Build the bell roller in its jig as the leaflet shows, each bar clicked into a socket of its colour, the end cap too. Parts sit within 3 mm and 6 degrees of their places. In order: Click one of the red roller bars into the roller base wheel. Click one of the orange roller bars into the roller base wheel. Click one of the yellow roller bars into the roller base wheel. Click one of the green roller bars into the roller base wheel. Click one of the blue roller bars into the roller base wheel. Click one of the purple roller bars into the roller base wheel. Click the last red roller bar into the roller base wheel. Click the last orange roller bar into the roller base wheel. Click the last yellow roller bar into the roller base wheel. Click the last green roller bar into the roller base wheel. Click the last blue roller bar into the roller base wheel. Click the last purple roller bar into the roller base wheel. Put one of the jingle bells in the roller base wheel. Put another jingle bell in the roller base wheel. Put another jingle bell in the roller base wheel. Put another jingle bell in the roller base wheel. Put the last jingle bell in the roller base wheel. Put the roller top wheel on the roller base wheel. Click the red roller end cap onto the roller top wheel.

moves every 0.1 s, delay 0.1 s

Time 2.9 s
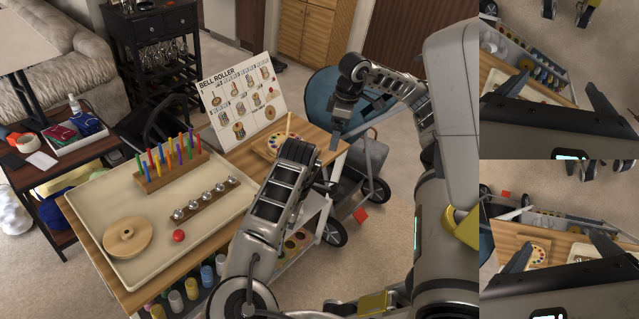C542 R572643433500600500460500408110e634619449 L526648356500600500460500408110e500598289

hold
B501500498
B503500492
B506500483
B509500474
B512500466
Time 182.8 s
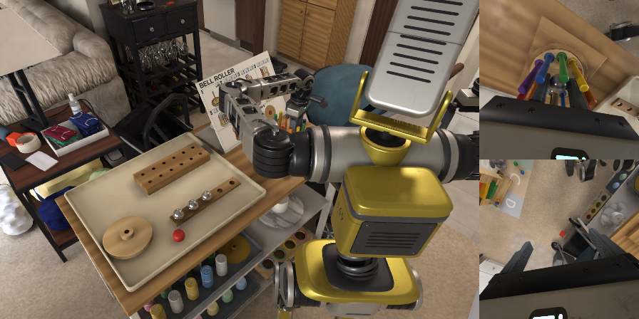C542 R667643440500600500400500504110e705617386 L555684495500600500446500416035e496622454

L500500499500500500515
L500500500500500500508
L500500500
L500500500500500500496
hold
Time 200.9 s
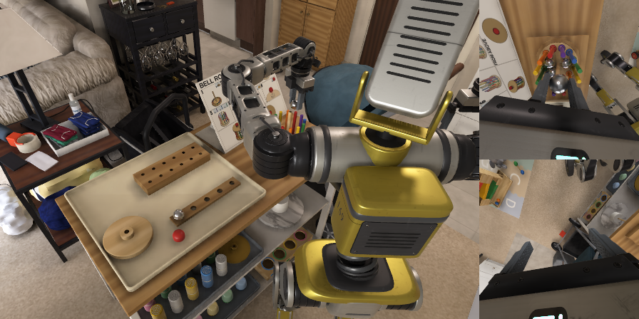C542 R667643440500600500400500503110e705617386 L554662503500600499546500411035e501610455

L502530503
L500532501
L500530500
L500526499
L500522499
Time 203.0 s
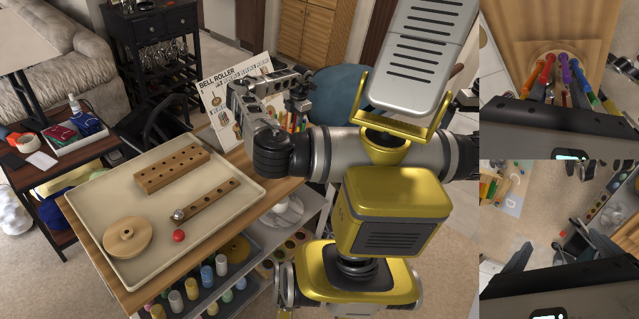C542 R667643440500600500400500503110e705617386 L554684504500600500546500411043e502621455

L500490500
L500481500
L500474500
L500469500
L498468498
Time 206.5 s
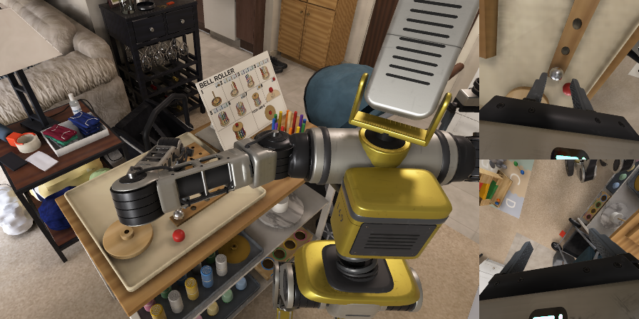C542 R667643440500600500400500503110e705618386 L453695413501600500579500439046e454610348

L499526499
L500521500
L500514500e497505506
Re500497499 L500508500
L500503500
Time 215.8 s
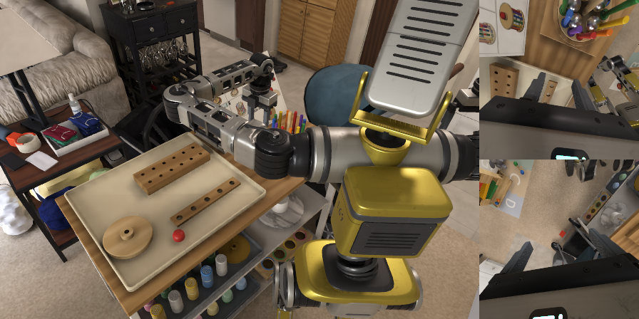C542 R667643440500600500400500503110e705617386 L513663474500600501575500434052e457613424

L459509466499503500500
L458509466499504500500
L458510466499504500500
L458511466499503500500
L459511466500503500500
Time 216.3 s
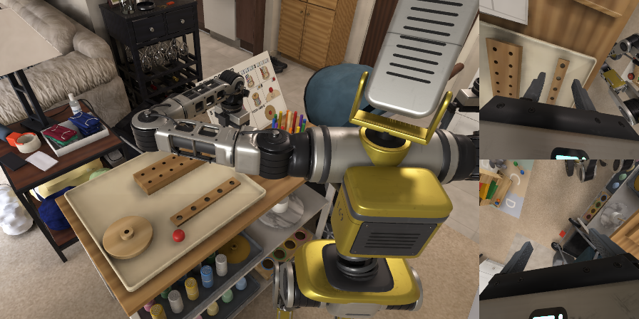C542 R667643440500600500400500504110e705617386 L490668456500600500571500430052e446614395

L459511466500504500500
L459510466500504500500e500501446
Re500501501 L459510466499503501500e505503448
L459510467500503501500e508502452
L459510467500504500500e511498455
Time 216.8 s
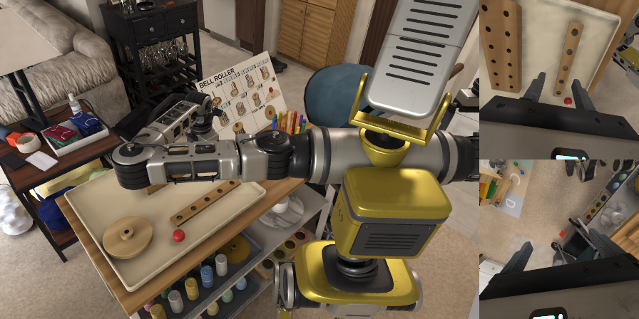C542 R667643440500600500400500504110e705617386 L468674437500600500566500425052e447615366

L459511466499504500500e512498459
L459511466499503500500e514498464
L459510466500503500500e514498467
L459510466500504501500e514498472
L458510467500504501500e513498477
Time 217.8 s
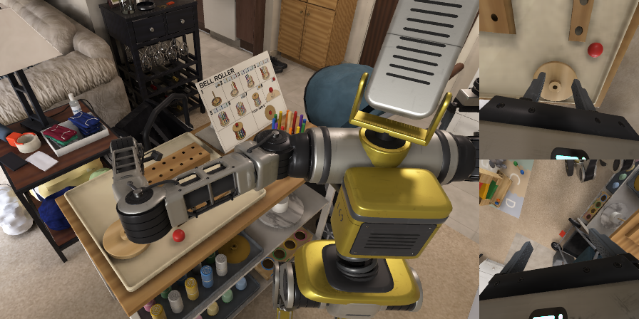C542 R667643440500600500400500504110e705617386 L424686401500600500556500417052e459614340

L478520482500502500500e500506502
L487521490e498506503
L494519495e498506503
Re500500500 L498514498
L499509500
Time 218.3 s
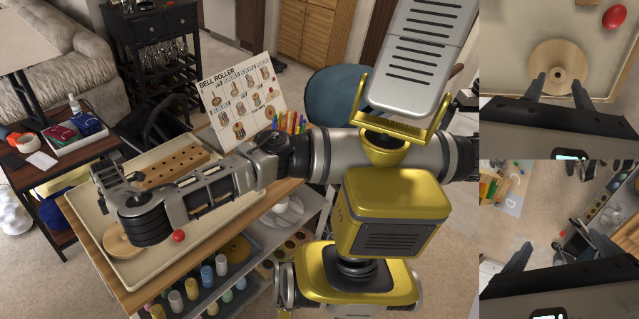C542 R667643440500600500400500503110e705617386 L416696394500600500554500416052e458617341

L500506500
L500505500
L500503500
L500503500
hold
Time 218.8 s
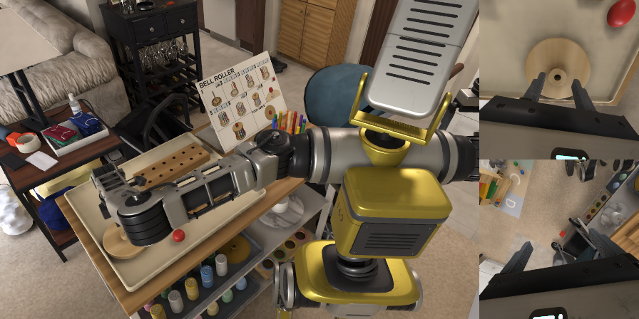C542 R667643440500600500400500503110e705617386 L416699394500600500554500416052e457617342

hold
hold
L499504500
L498509500
L498514500
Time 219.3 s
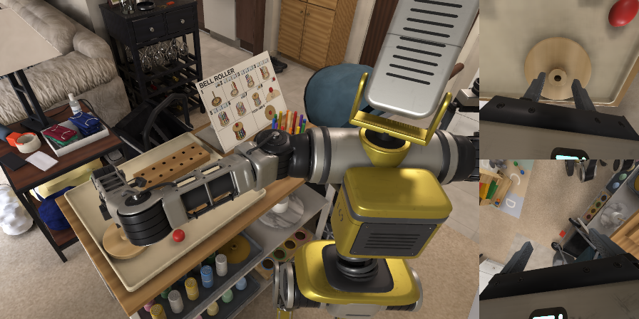C542 R667643440500600500400500503110e705617386 L415701394500600500554500416052e457618343

L498517500e498508504
L499514500
L499509500
L500504500
hold
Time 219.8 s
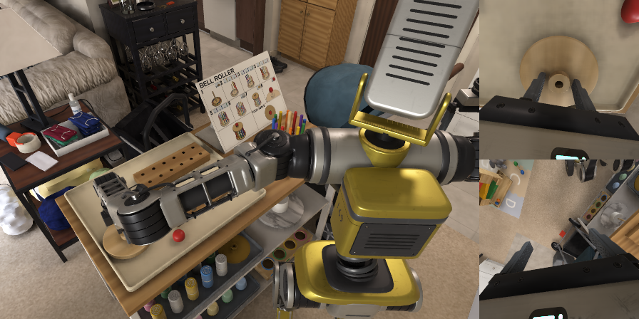C542 R667643440500600500400500504110e705617386 L415707394500600500554500416052e456620344

L500501500500500500460
L500501500500500500460
L500501500500500500461
L500501500
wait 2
L500497500
L500491500
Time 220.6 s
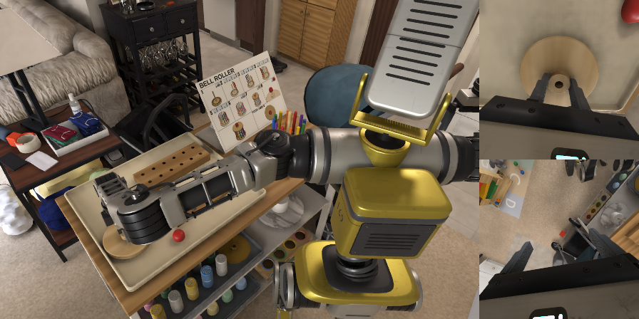C542 R667643440500600500400500503110e705617386 L415707394500600500554500416039e456620344

L500480500
L501471501e505492492
Re500498499 L505465504e505492492
L510465508e504490493
L518469514e502491496
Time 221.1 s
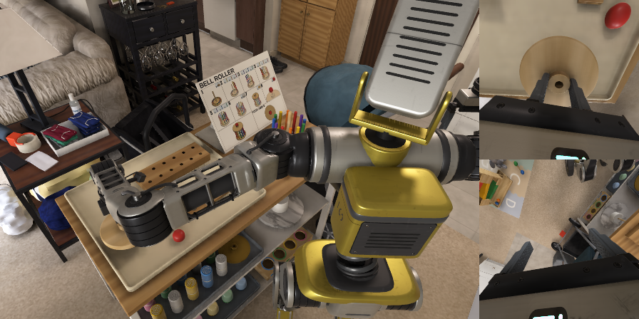C542 R667643440500600500400500503110e705617386 L417692396500600500554500416039e458616340

L526474521500501500500e501493499
Re500501500 L534480527e498495503
L538485531e495496507
L541486532e493498511
L541485533e491499515
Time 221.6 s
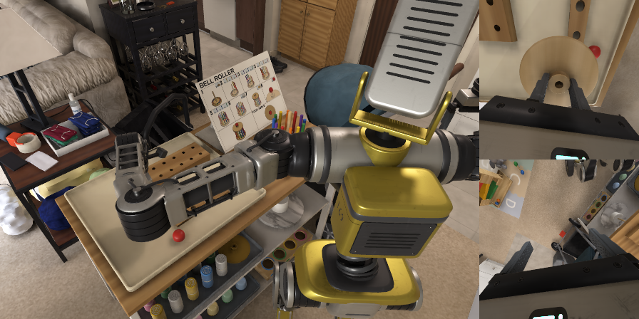C542 R667643440500600500400500504110e705616386 L435681410499600500553500415039e457613343

L541486532500501499500e489500519
L541485533e487501524
L542485533500501500500e486502528
Re500503501 L542486533e486502533
L541486533e486502538
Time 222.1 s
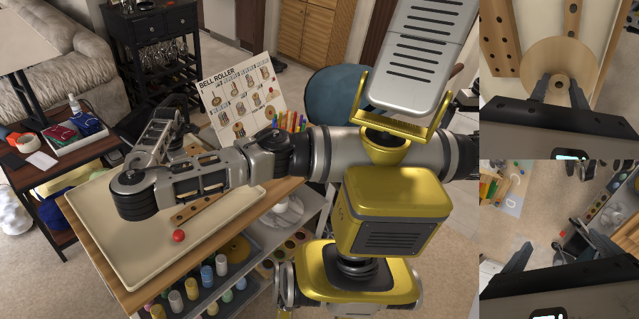C542 R667643440500600500400500503110e705616386 L457674428499600500552500415039e450613357

L541485532500501499500
L541484532
L541486532
L542486532500501500500
L541486533
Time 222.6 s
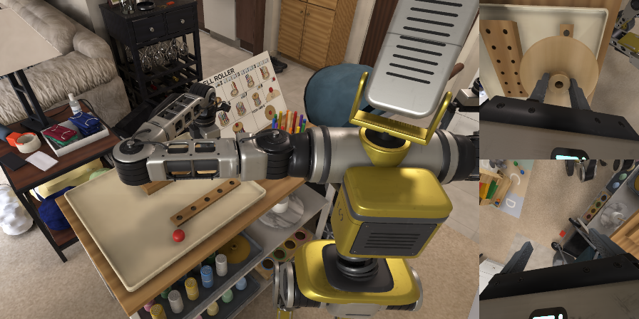C542 R667643440500600500400500504110e705617386 L480666445500600500551500414039e445614383

L540486532
L540486531
L541486532501501500500
L541486533e519493553
Re500500500 L542487533e523491551
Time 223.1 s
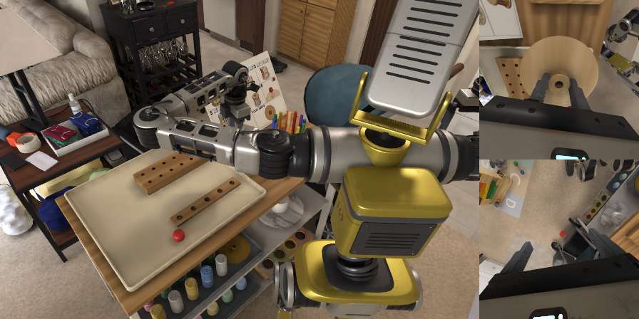C542 R667643440500600500400500503110e705616386 L502659463500600500550500413039e451613413

L542488533
L542490533500501500500
L542491533
L542494533501502499500
L542497533
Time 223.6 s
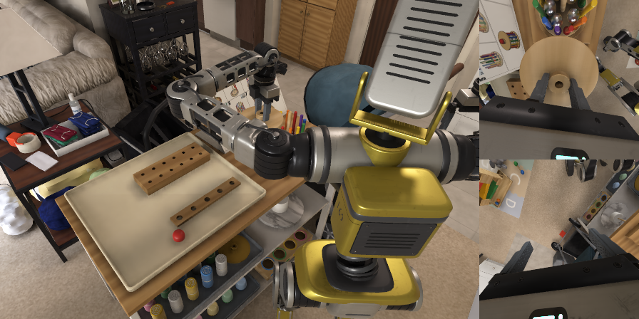C542 R667643440500600500400500504110e705617386 L525654481500600499548500412039e468610437

L540499532
L538499529500501500500
L533500526500502500500
L527501523
L520504518501501500500
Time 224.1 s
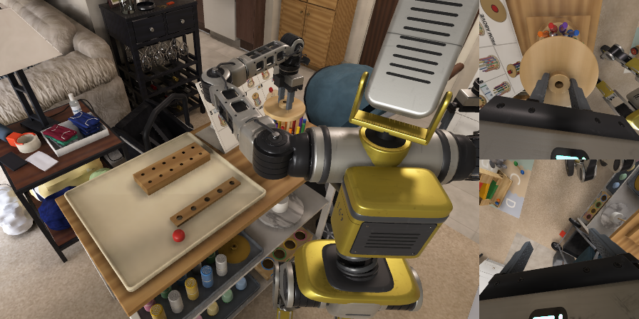C542 R667643440500600500400500503110e705617386 L544654496500600499546499411039e489609451

L514506513
L508506507
L503506503
L500505501
L499503500
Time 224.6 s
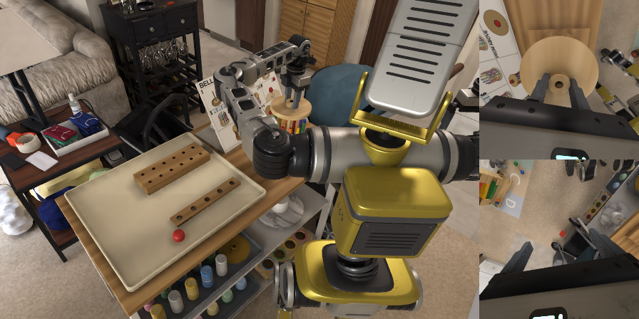C542 R667643440500600500400500503110e705617386 L548657499500600500546500411039e494610453

L500501500
L500501500
hold
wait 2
L500500500
L500502500
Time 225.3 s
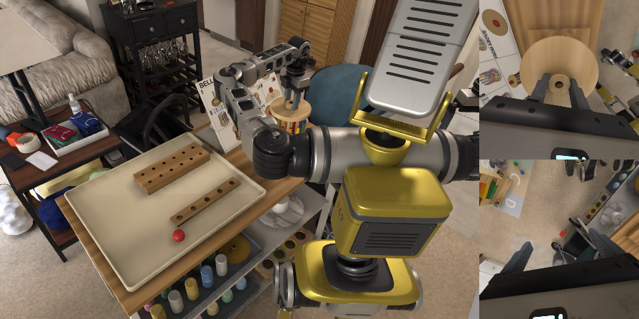C542 R667643440500600500400500503110e705617386 L548658499500600500546500411039e494611453

L500504500
L500505500
L500504500
L500503500
L500503499
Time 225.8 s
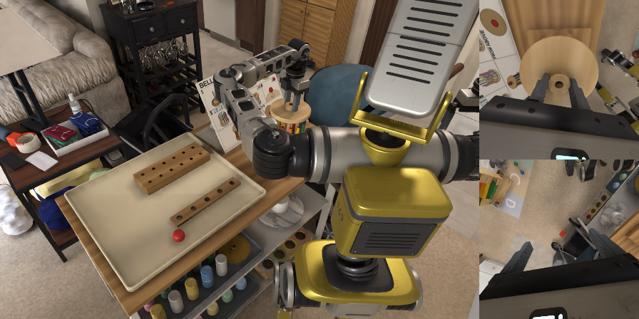C542 R667643440500600500400500504110e705617386 L548660500500600500546500411039e494612453

L499504499
L499504500
L499503500
L499504500
L500505500
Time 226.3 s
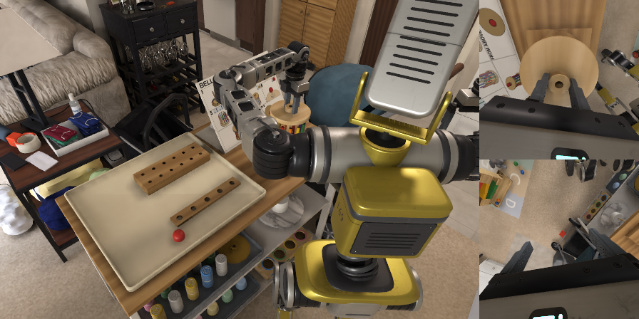C542 R667643440500600500400500504110e705617386 L548662499500600500546500411039e493613453

L500505500
L499505500
L499505500
L500505500
L500505500
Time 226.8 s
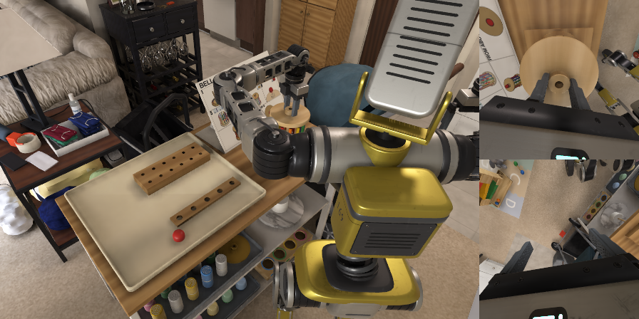C542 R667643440500600500400500503110e705617386 L548665499500600500546500411039e493614453

L500505500
L500504500
L500503500
L500502500
L500503500
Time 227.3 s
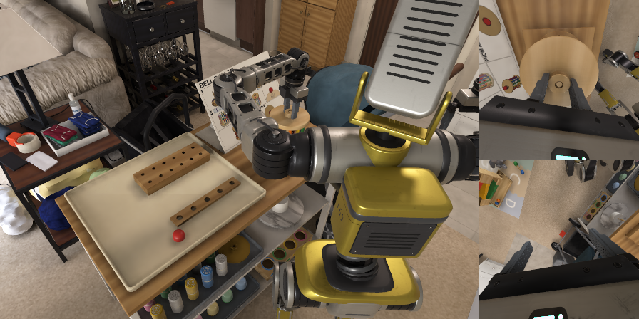C542 R667643440500600500400500503110e705617386 L548668499500600500546500411039e493615453

L500504500
L500500500
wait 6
L500500500500501500500
L500500500500502500500
L499500500500502500500
L499500500500503500500
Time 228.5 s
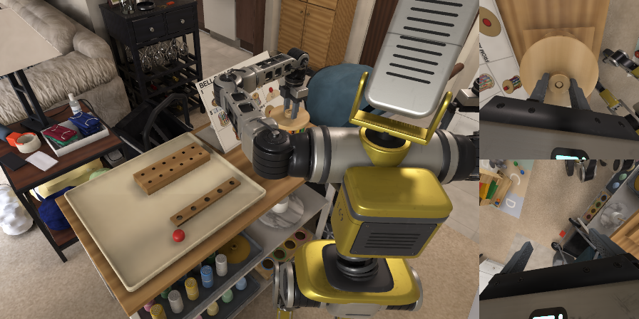C542 R667643440500600500400500503110e705617386 L548668499500600500544500410039e493615453

L500500500500503500500
L500501500500503500500
hold
L500500500500502500500
L500500500500503500500
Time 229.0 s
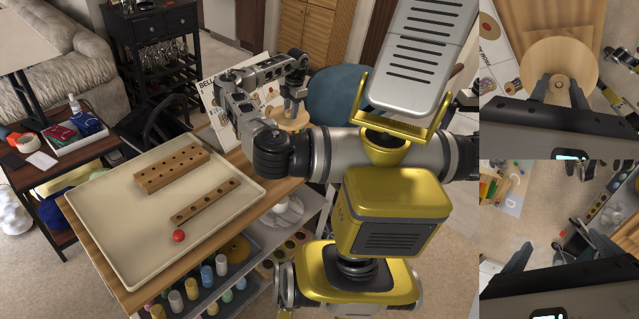C542 R667643440500600500400500503110e705617386 L548668499500600500541500409039e493615453

L499501500500503500500
L499501500500503500500
L500500500500503500500
L500500500500503500500
L500500500500503500500
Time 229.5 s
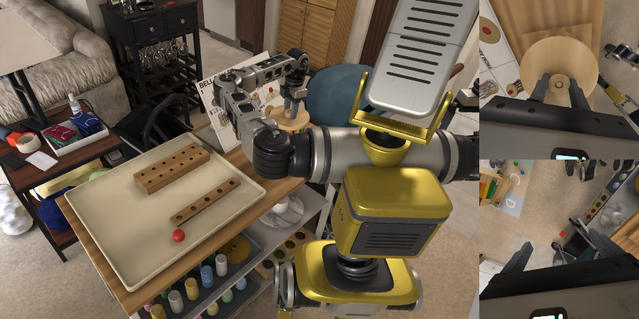C542 R667643440500600500400500503110e705617386 L548668499500600500536500407039e493615453

L500501500500503500500
L500500500500502500500
L500500500500502500500
L500500500500503500500
hold
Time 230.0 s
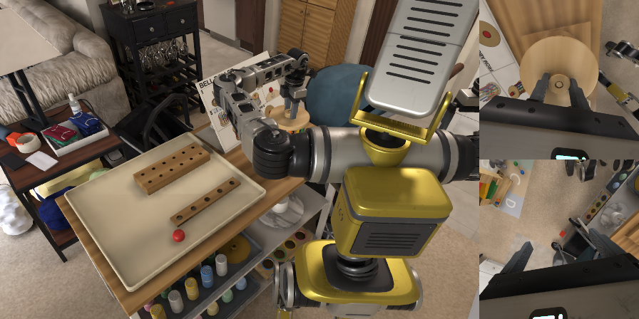C542 R667643440500600500400500503110e705617386 L548668499500600500531500405039e493615453

L500501500500501500500
hold
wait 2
L500500500500501500500
L500500500500502500500
L500500500500503500500
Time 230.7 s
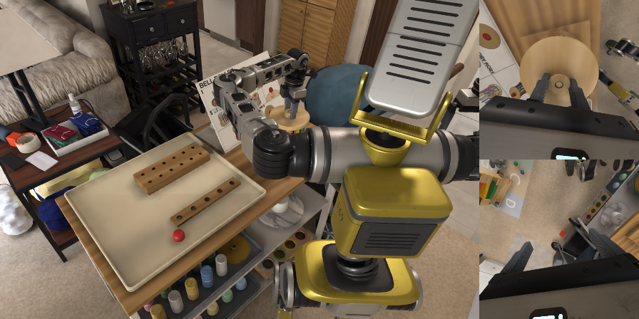C542 R667643440500600500400500503110e705617386 L548668499500600500529500404039e493615453

L500500501500503500500
L500500501500503500500
L500500500500503500500
L499501500500503500500
L499500500500502500500
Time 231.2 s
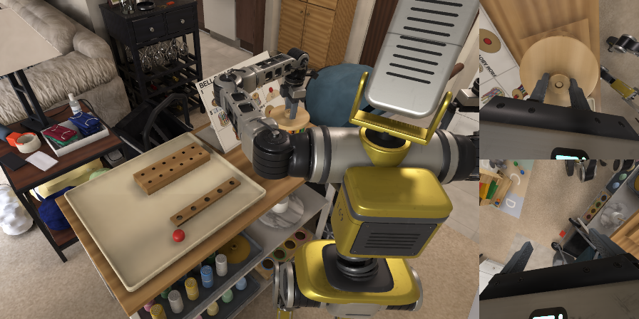C542 R667643440500600500400500503110e705617386 L548668499500600500523500403039e493615453

L500500500500502500500
L500501500500503500500
L500501500500503500500
L500500500500503500500
L500500500500503500500
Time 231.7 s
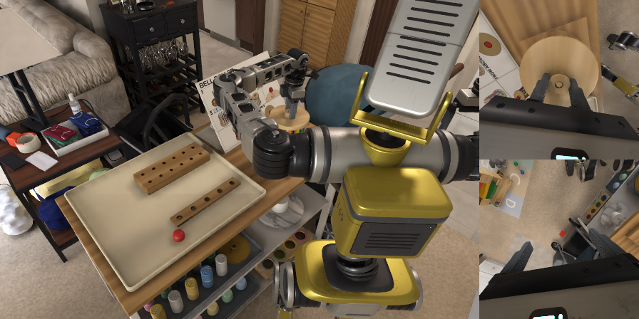C542 R667643440500600500400500503110e705617386 L548668499500600500519500402039e493615453

L499501500500503500500
L499500500500503500500
hold
L500500500500502500500
L500501500500503500500
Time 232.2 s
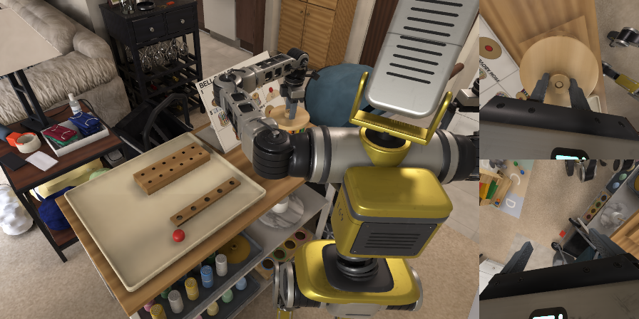C542 R667643440500600500400500503110e705617386 L548668499500600500515500401039e493615453

L500501500500503500500
L500500500500503500500
hold
hold
hold
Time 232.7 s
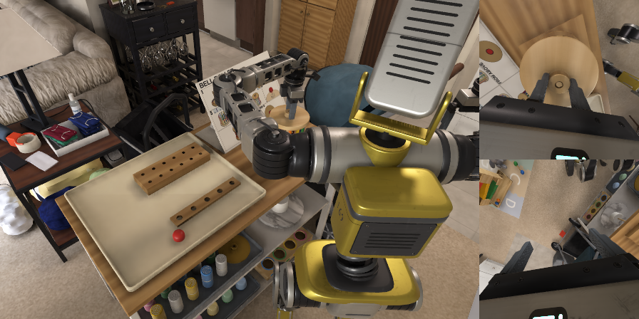C542 R667643440500600500400500503110e705617386 L548668499500600500511500401039e493615453

L500500500500501501500
L500501500500502501500
L500500500500503500500
hold
L500500500500502500500
L500500500500503500500
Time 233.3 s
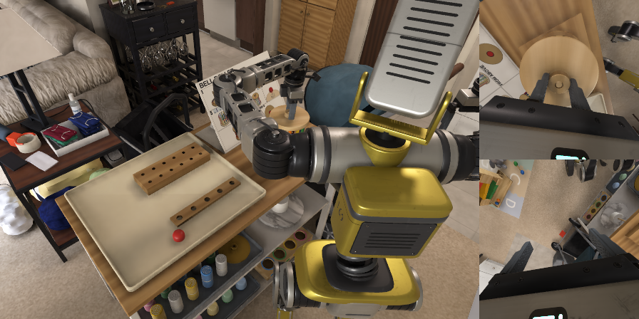C542 R667643440500600500400500503110e705617386 L548668499500600500507500400039e493615453

L500501500500503500500
L500501500500502500500
L500501500500502500500
L500501500500503500500
L499501501500503500500
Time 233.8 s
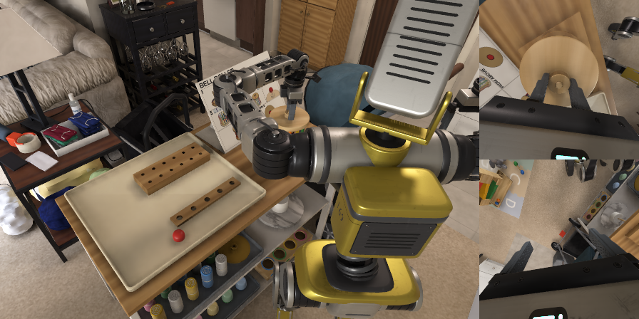C542 R667643440500600500400500503110e705617386 L548669499500600500503500400039e493616453

L499501501500503500500
L500500500500503500500
L500500500500503500500
L500500500500503500500
L500500500500503500500
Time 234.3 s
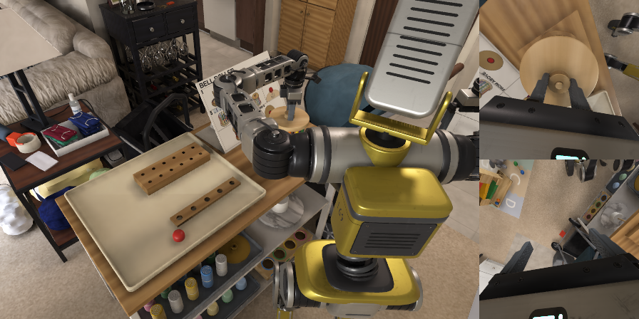C542 R667643440500600500400500503110e705617386 L548669499500600499498499400039e493616453

L500501500501503500500
L500501500501503500500
L500501501500503500500
hold
L500500500500501500500
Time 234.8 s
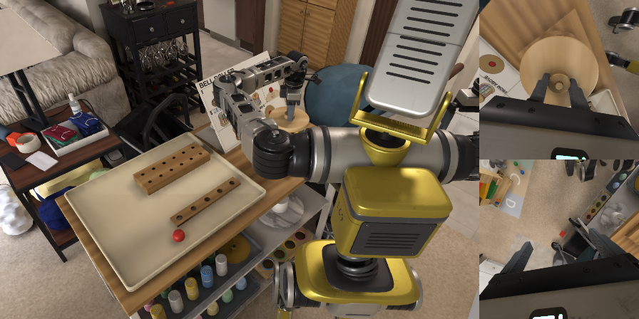C542 R667643440500600500400500503110e705617386 L548670499500600500493500400038e493616453

hold
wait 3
L500500500
L500501500
L500502500
hold
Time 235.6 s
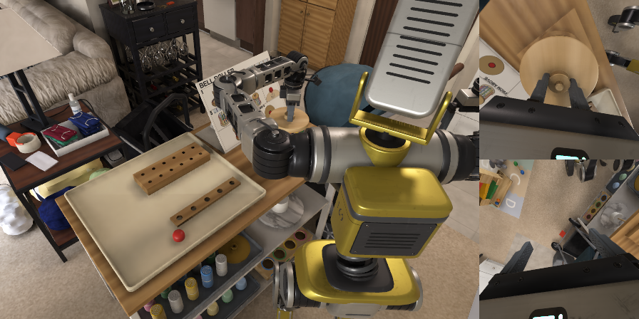C542 R667643440500600500400500503110e705617386 L548670499500600500492500400038e493617453

L500501500
L500501500
L500502500
L500503500
L500504500
hold
L500505500
L500506500
L500507500
hold
L500500501500500500500
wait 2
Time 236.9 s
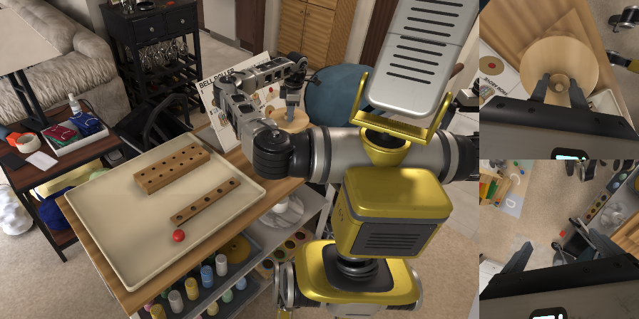C542 R667643440500600500400500503110e705617386 L548671500500600500492500400038e493617453

hold
L500500500
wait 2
L500501500
L500502500
L500503500
L500504500
L500505500
L500506500
L500507500
L500508500
L500509500
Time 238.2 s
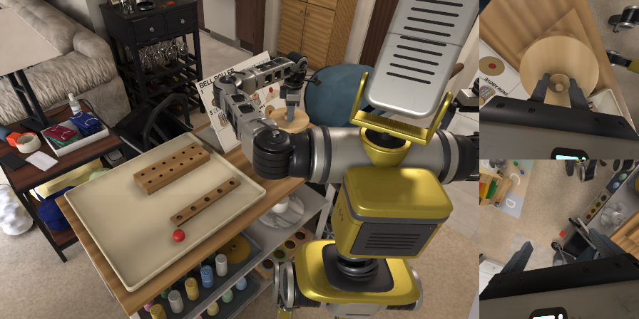C542 R667643440500600500400500503110e705617386 L548671500501600500491500400037e493617453

hold
L500510500
L500511500
hold
L500512500
hold
hold
L500513500
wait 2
L500509500
L500505499
L500503499
L500501500500499501514
L500501500500499501513
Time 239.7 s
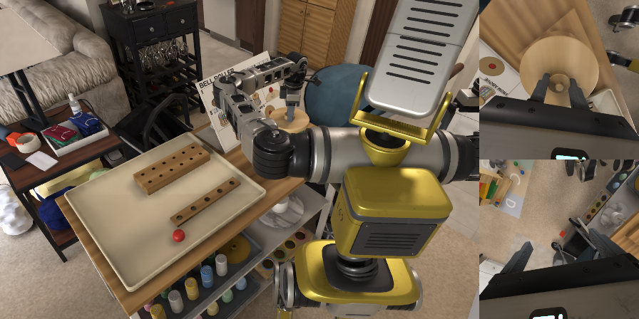C542 R667643440500600500400500503110e705617386 L548671499501600500491500400037e493617453

hold
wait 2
L500500500500500500500
hold
hold
L500496500
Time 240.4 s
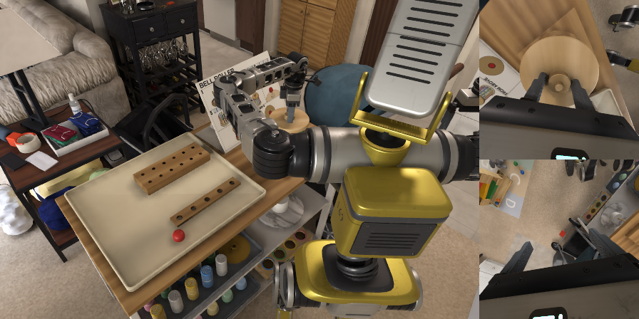C542 R667643440500600500400500503110e705617386 L548671499500600500492500400050e493617453

L500492500
L499485499
L497480497
L493482492
L487487486500501500500
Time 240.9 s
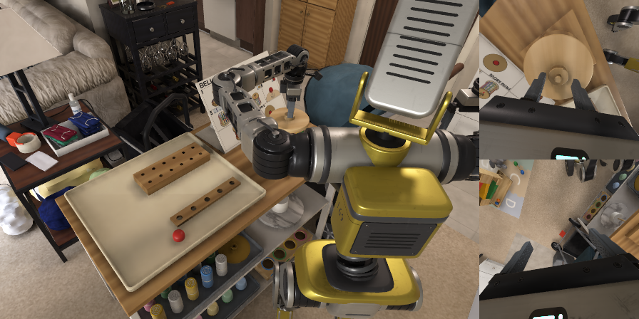C542 R667643440500600500400500503110e705617386 L547663498500600500492500400050e491613452

L479494478500502500500
L474498471500503500500
L469500465499503500500
L466501462499503500500
L465504461499503500500
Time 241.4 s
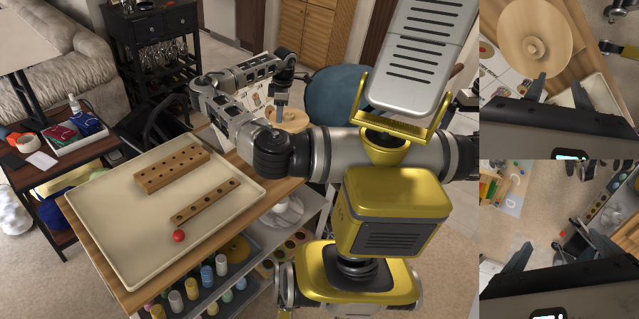C542 R667643440500600500400500503110e705617386 L532661482500600501487501401050e473613441

L465507460499503500500
L465510460499503500500
L465512461499503500500
L465513462499503500500
L465513462500503500500
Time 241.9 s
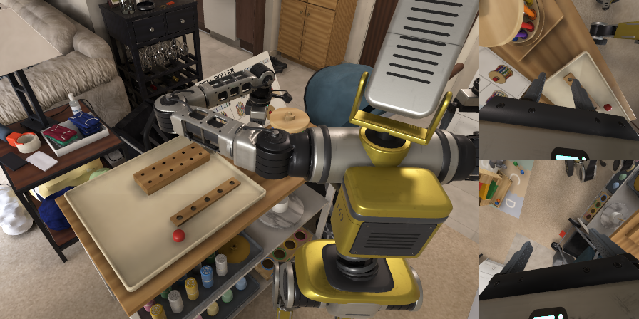C542 R667643440500600500400500503110e705617386 L513666461500600500481500402050e454616419

L465514462500503501500
L466514461499503501500
L466514461499503500500
L466513461499503500500
L465513462500503500500
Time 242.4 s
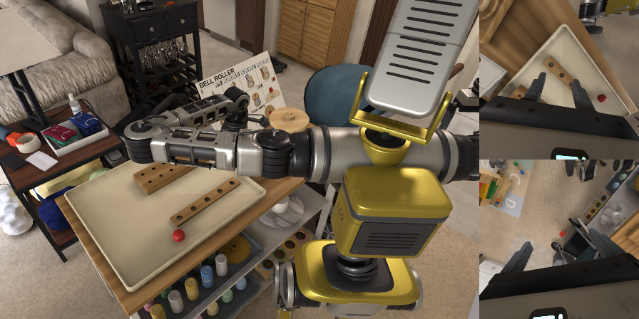C542 R667643440500600500400500504110e705617386 L495674440500600500476500403050e445614388

L465513462500503500500e503492434
L466513462e509492436
Re500500500 L466514462500502500500e515490439
L465514461500503500500e521487443
L465513461499503501500e524487448
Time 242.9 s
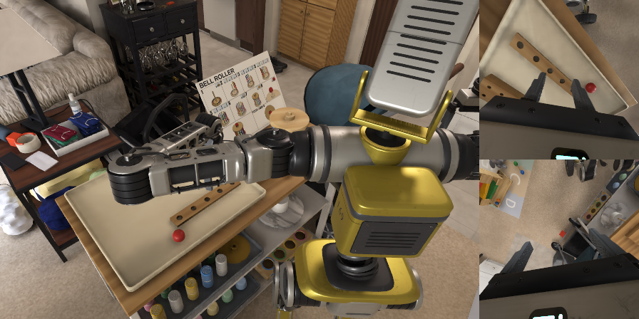C542 R667643440500600500400500503110e705617386 L476681419501600500471501404050e451609353

Re500501500 L466513461499503501500e526488455
L466513462500503500500e527489462
L468515466500503500500e522490471
L473518470e516495481
L479521477500502500500e509499489
